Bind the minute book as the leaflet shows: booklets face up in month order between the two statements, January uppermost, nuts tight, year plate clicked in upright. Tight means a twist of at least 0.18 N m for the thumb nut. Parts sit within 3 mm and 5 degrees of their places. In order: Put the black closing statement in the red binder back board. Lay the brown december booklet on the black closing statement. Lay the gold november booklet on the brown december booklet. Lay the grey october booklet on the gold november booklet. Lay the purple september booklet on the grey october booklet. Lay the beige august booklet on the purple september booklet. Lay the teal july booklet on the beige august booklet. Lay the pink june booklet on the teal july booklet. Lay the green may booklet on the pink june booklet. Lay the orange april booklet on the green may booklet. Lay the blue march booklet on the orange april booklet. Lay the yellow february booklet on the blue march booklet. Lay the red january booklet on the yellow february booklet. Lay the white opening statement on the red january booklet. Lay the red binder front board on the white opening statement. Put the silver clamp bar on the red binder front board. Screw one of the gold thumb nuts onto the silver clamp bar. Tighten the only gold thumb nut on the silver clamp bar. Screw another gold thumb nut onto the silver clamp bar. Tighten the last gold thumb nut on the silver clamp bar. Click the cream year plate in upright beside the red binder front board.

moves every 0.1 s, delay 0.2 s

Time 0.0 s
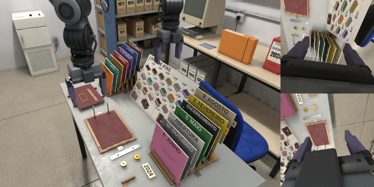C534 R456602395501600501412501452094e409477411 L529592450500600501588499548094e581472467

hold
B500499502
B499497507
B499495513
B498492520
B498490527
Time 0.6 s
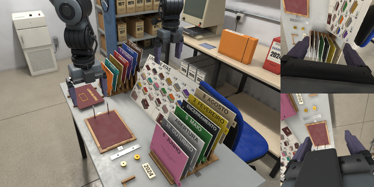C534 R457602394500600501413501451094e409477410 L530592450500600501587499549094e581472467

B497487534
B496484540
B496482546
B496480551
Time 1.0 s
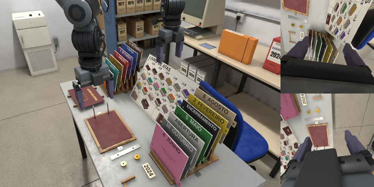C534 R464602390500600501417501444094e414477402 L531592452500600501582499557094e581472473

B496478556
B495476561
B495475566
B495473570
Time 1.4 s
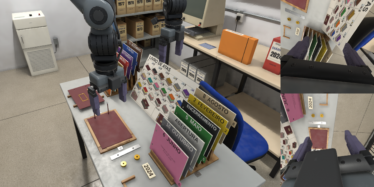C534 R477602383500600501428501431094e426477388 L533592456500600501572499569094e579472484

B495471573
B495470577
B494469579
B494468581
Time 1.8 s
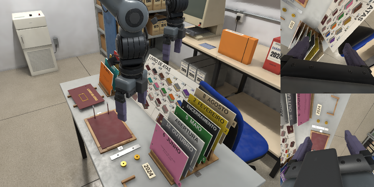C534 R496602378500600501444501417094e444477372 L535592461500600501555499583094e574472499

B494468582
B495468583
B495468584
B494467583
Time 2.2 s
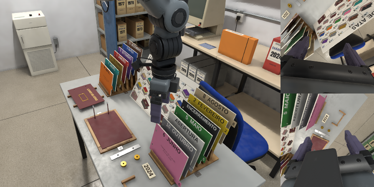C534 R519602378499600501467501406094e469477359 L536592468500600501533499595094e564472514

B494467582
B494468581
B495469579
B495471577
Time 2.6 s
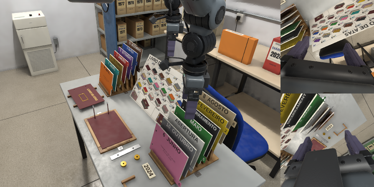C534 R541602383499600501492501400094e498477353 L535592474499600501508499600094e551472526

B495472574
B495473570
B495474566
B495475562
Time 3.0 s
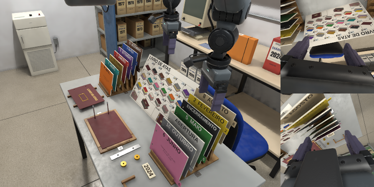C534 R560602393499600501515501401094e526477353 L533592480499600501484499599094e536472534

B495477558
B496480552
B496482546
B496484541
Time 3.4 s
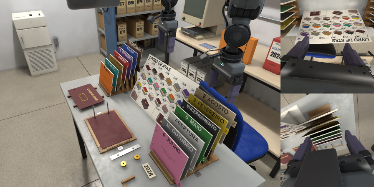C534 R573602403499600501533501406094e547477358 L530592484499600501466499594094e523472538

B497487535
B498490528
B498492521
B499494515
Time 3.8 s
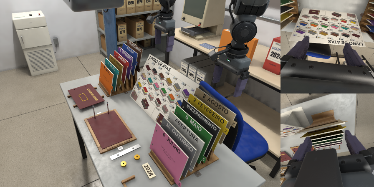C534 R580602411499600500544501410094e561477364 L528592486499600500455499589094e513472539

B499497509
hold
hold
hold
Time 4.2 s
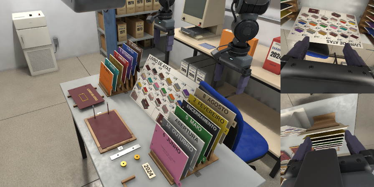C534 R582602414499600500548501412094e566477367 L527592487499600500452499588094e510472539

hold
hold
R505500493501501501500 L501500498499497501500
R511499484503503502500 L502500496497493503500
R520497471507505503500 L504500492494487505500
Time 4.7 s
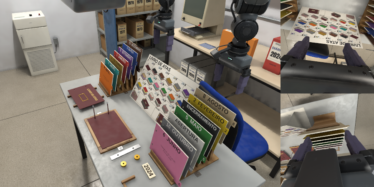C534 R582602414499600500548501412094e566477367 L527592487499600500452499588094e510472539

R527497460510506504500 L505499488492481507500
R529497451514506505500 L506499484490476508500
R526497449516505504500 L507499484489474509500
R515500459515503502500 L506498488491479508500
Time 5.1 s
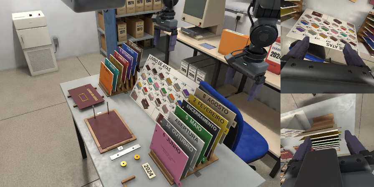C534 R590601402495599510541512410094e558480353 L528592484492599492436501577094e509476543

R507502472512501500500 L505498494494486506500
R503503478511500499500 L504498496496489505500
R503503480510500499500e486511489 L504499496496489505500
R503503480510499499460e496494497 L504499496496489505500
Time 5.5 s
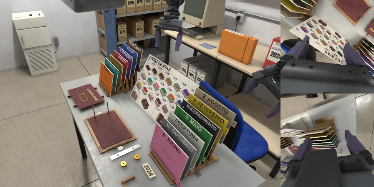C534 R597601384492594533537533413094e545491338 L530591478486596476415501553094e508483550

R502505475515498497460e496491497 L508497496494486506500
R497510470521496494460 L509496494492481510500
R491513470525492492500 L510496495491477513500
R486514476526489489460 L514495495490475514500
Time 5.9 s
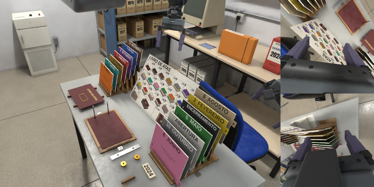C534 R599602375494587550539548421094e541493334 L533590476483593466407497536094e507488554

R481515485525487487460 L515496498490475515500
R479516494523486487463 L514496503490476516500
R480516501521486487500 L514496507491478516500
R482512508520485486500 L514497508491478516500
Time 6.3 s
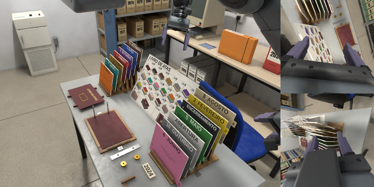C534 R592608364495563578559565451054e537504332 L538588474480582447402478502094e503498561

R484508511518483486500 L514496507491478516500
R485505513518481485500 L514497512491479517500
R486503515518480484500 L514498518490478520500
R487500515517479485500 L514499522489478521500
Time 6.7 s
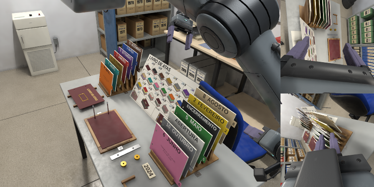C534 R584613366485539591579559487017e538522336 L544586477483569430415453475094e498508567

R490496513516479486500 L514498523489478521500
R495494511514482488500 L513499527489479522500
R497494508512485490500 L509501534489480523500
R498495506508489493500 L506503539489480524500
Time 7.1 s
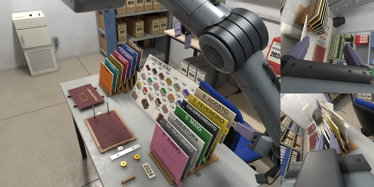C534 R579613372463521591589537527017e543534346 L551585485489552416446426461094e491517572

R499497504505493496500 L506504541488480524500
L502507544488482524500
R499500501501499499500 L495510549488483524500
R500499500 L492512552487483525500
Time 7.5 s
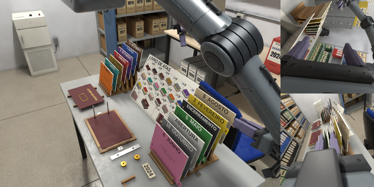C534 R578611375450515585586522547017e547539353 L555586502501535406489407465094e482526576

L490513554487484525500
L486512555488486525500
L480512556488487525460
L473513555488488524460
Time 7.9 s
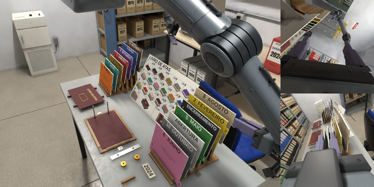C534 R578611375449514585585521548017e547540353 L553591525515520403532406486094e475532579

L468513552489489523460
L464512550489490523460
L461510548490491522460
L459509546491492521460
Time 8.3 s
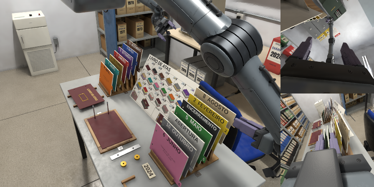C534 R578611375449514585585521548017e547540353 L542596549528511405565425510072e469533581

L456509545491492521473
L453507544491493521500
L450505541491494520500e474499509
L448504539491495520500e466497511
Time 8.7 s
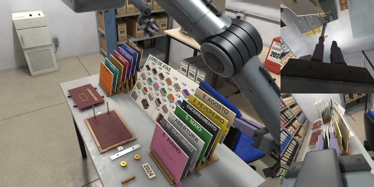C534 R578611375449514585585521548017e547540353 L524600571537509408583453529017e462533584

L444503538492495520500e464497510
L443499535493495520500e463493510
L442496531493495520500e463491509
L446495527493496519500e468492506
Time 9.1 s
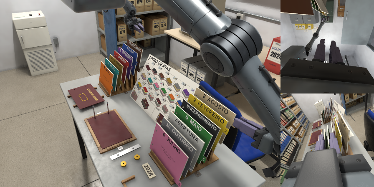C534 R578611375449514585585521548017e547540353 L501602589543509410590485541017e449532589

L455496523494497516500e476496502
R500500500 L469497517496498511500e485500500
L482498511498499507500
L492500506499499504500
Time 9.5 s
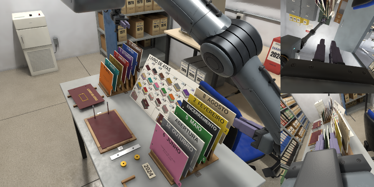C534 R578611375449514585585521548017e547540353 L478601601545513412587514547017e435529591

L498501502
hold
hold
hold
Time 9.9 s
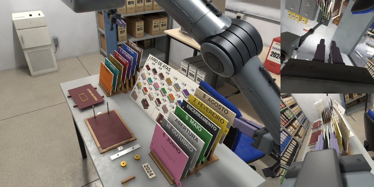C534 R578611375449514585585521548017e547540353 L473601605545515412585521548017e434530591

L500501500e497502500
R500504500e501504501 L500505500e497505499
R500511500e501511501 L500511500e499511500
R500518500e500519501 L501517500e501518500
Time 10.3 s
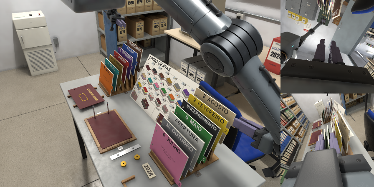C534 R578611375449514585585521548017e547540353 L473601605545515412585521548017e433530591

R500523500e500525504 L500523500e502525498
R500525500e500527507 L500525500e503527497
R500522500e500523503 L500522500e502523499
R500520500e500520500 L500519500e500520500
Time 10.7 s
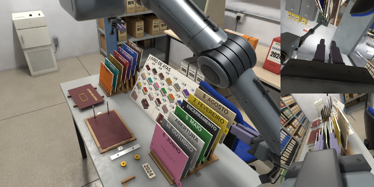C534 R578620375449514585585521548017e547548354 L473610605545515412585521548017e434538590

R500519500e500519500 L500519500e500519500
R500520500e500520501 L500520500e500520500
R500520500e500520500 L500519500e500520500
R500519500e500519499 L500519500e500519500
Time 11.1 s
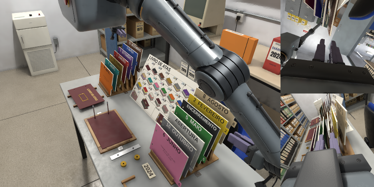C534 R578629375449514585585521548017e547557355 L473619605545515412585521548017e434548590

R500519500e500519500 L500519500e500520500
R500518500e500518499 L500518500e499518500
R500518500e500517499 L500518500e499518501
R500518500e500517498 L500518501e499518501
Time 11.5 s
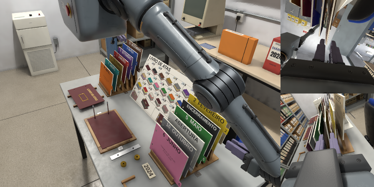C534 R578638375449514585585521548017e547566355 L473628605545515412585521548017e434556590

R500515500e500513494 L500515500e497514503
R500509500e500506492 L500508500e496506504
L500503500e497502502
R501500500
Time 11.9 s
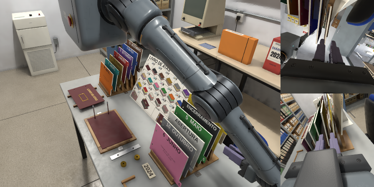C534 R578645375449514585585521548017e547573354 L473634605545515412585521548017e434564590

hold
hold
hold
R496501504
R493502509
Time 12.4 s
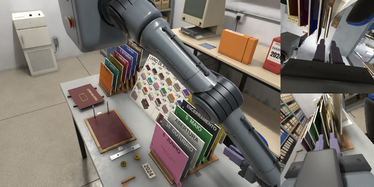C534 R578645375449514585585521548017e547574353 L473635605545515412585521548017e433564591

R489503514
R486504518
R485504519
R486504519
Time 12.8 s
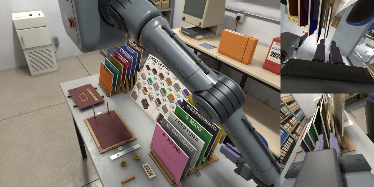C534 R575645379449514585585521548017e546570350 L473635605545515412585521548017e433564591

R489503514
R492502510500500500483
R496501505
R499501502
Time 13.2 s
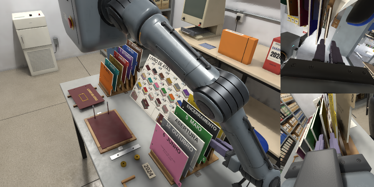C534 R569647387449514585585521548017e545566347 L473635605545515412585521548017e433564591

hold
hold
hold
hold
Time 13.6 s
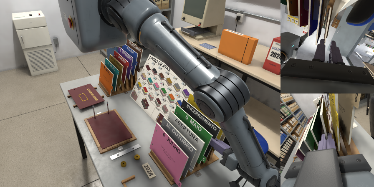C534 R568647388449514585585521548004e545566346 L473635605545515412585521548017e433564591

hold
R501493502 L501501495
R503483503 L503501489
R507465502502499502500 L504501485
R511451503506499504500 L504502483
R512442504508498505500 L505502485
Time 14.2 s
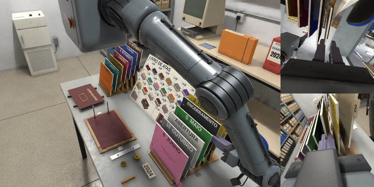C534 R569642389449514585585521548004e546562345 L474635601545515412585521548017e431562592

R510440505509497505500 L505502489
R505439504509497507500 L503501494
R495445501508498510500
R474472492503499513500
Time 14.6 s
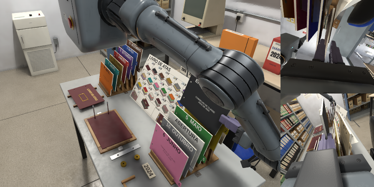C534 R573617391445501584582522553004e544551339 L476636596545515412585521548017e428559593

R455500484497499515500
R447515480494500515500
R448520478493500514500
R449523478493500514500
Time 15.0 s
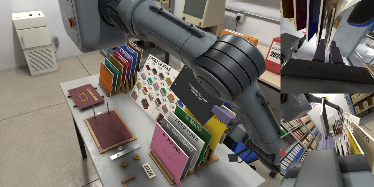C534 R560608387446489583576537554004e538541333 L476636595545515412585521548017e427558593

R450525479493500514500
R450526481493500515500
R451528484492500515500
R451530491490500516500
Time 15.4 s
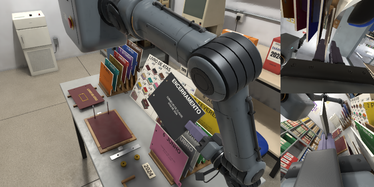C534 R537618378449487585566558548004e535539331 L476636595545515412585521548017e427558593

R451531500489499517500
R454530512489498518500
R458528521489498518500
R461527528488498518500
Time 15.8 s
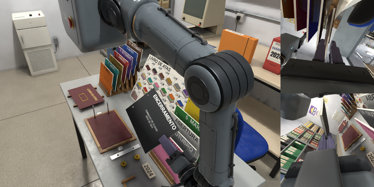C534 R516631375452488587548579538004e535547332 L476636595545515412585521548017e427558593

R464527532487498519500
R465527537487497517500
R465526542488496514500
R465523547490495512500
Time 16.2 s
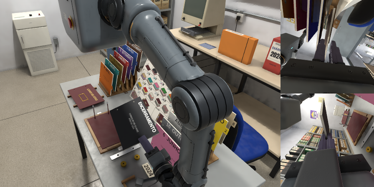C534 R499644388453491588522595522004e529559332 L476636595545515412585521548017e427558593

R465518550492495509500e480529506
R466513551493495506500
R468509549494494505500
R472511546495494504500 L500500500
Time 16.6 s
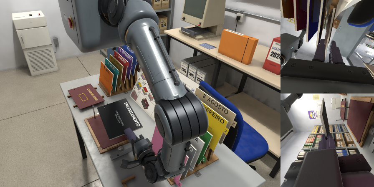C534 R484653410447495585505599509004e521571334 L476636595545515412585521548017e427558593

R474516544496495503500
R481519532497496501500
R491517516
R499512504500500500500
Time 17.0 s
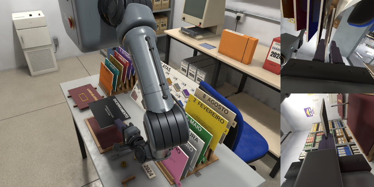C534 R471659430441499580499600501004e514583340 L476636595545515412585521548017e427558593

hold
hold
R499500499 L500500499
R498499498501500501500 L502501495
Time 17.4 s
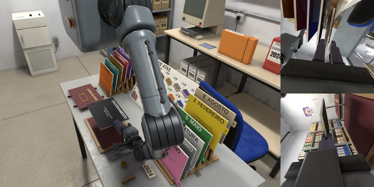C534 R470663432440499580500600500004e513589344 L476636595545515412585521548017e427558593

R497499497 L504501491
R498500498 L505501488
R499502499 L505501488500500500483
R500505500 L503501493
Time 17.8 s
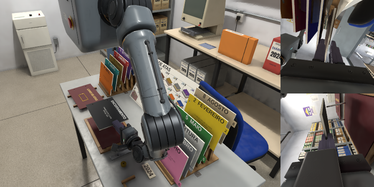C534 R469663431440499580499600501004e513589344 L477636593545515412585521548017e427558593

R500507500 L501501497
R500506501
R500503500
hold
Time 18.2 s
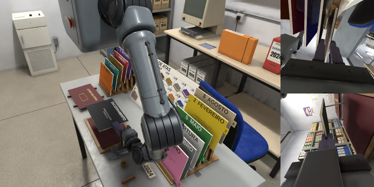C534 R469666431440498580499600501004e513590345 L478637590545515412585521548011e425557593

hold
hold
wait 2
R500505501499500500500 L502492500
R500512502496499498500 L504481501
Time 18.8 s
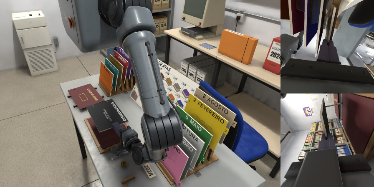C534 R469666431440499580499600501004e513591346 L478637590545515412585521548004e425557593

R499519504493499496500 L506464505497501499500
R499526504490500495500 L508450506494502497500
R499523502489500495500 L510442506493503496500
R498516502491500495514 L510438505491504496500
